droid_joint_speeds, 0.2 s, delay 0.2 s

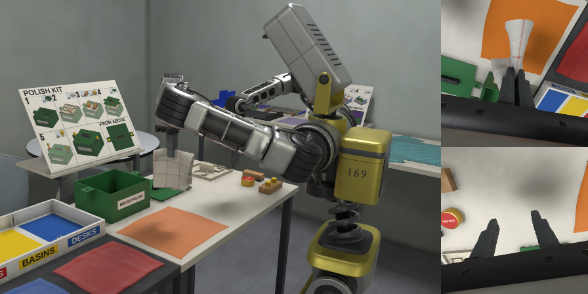R joints 120 44 -121 115 -74 73 -116, 393 -174 148, 0 1 -100, 1 100 1, 50. L joints 113 25 -101 85 -70 91 -122, 475 97 238, 0 0 -100, 1 100 0, 3. Torso joints 427. Base. Camera -202 1127 610, 43 -86 -27, -89 -46 4

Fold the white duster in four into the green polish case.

[0.00, 0.00, 0.00, 0.00, 0.00, 0.00, 0.00, 0.54, 0.00, 0.01, 0.00, 0.01, 0.00, 0.00, 0.00, 1.00, 0.000, 0.000, 0.000, -0.22]
